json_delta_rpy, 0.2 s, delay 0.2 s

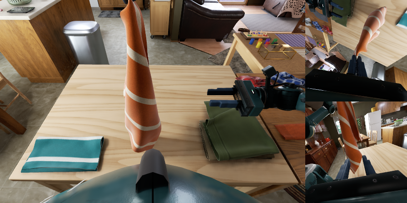R 424 -187 1091, 10 99 -10, 99 -10 0, 37. L 440 46 1355, 46 -26 -85, -1 95 -30, 4. Base. Head 0 48. Camera 108 0 1422, 67 0 -74, 0 -100 0

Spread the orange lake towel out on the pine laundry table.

{"right": {"position": {"x": 5.1, "y": 21.0, "z": 2.0}, "rotation": {"roll": 0.5, "pitch": 0.0, "yaw": -1.5}, "grip": 0.31}, "left": {"grip": 0.00}}
